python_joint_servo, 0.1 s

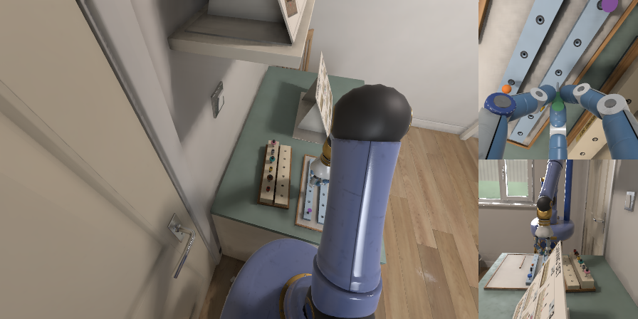R joints -20 34 -24 114 24 36 -110, 480 -1 93, 0 0 -100, 1 100 0, 8, tips 0 -11 146, 9 5 147, -12 6 146. Torso joints 587. Base. Camera 11 172 783, 57 17 -80, 28 -96 0
arm.servo_j([-0.344, 0.598, -0.425, 1.997, 0.413, 0.627, -1.918])
arm.gripper.move(0.008)
arm.move_thumb(0.000, -0.011, 0.146)
arm.move_index(0.009, 0.005, 0.147)
arm.move_middle(-0.012, 0.006, 0.146)
torso.move(0.587)
base.move(0.000, 0.000, 0.000)

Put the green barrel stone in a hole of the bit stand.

arm.servo_j([-0.368, 0.573, -0.435, 2.008, 0.398, 0.640, -1.897])
arm.gripper.move(0.000)
arm.move_thumb(0.000, -0.007, 0.144)
arm.move_index(0.002, 0.002, 0.143)
arm.move_middle(-0.005, 0.003, 0.143)
